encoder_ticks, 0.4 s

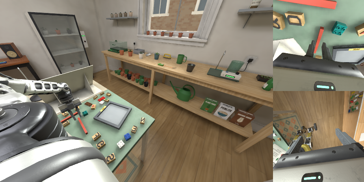R joints -2 115 31 113 -55 103 -146, 312 -345 1241, 0 0 -100, 0 -100 0, 110. L joints 84 105 -123 71 -59 70 37, 152 609 876, -4 -34 -94, 99 -11 0, 24. Torso joints 485. Base. Head 40 36. Camera 107 56 1374, 62 52 -59, 64 -77 0
2020,3355,2397,3330,1417,3223,390,110,3009,3244,650,2858,1373,2844,2474,24,485,0,0,2048,2503,2458

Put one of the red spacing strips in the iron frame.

2020,3355,2397,3330,1417,3223,391,110,3008,3217,592,2849,1414,2795,2456,21,485,0,0,2048,2503,2458
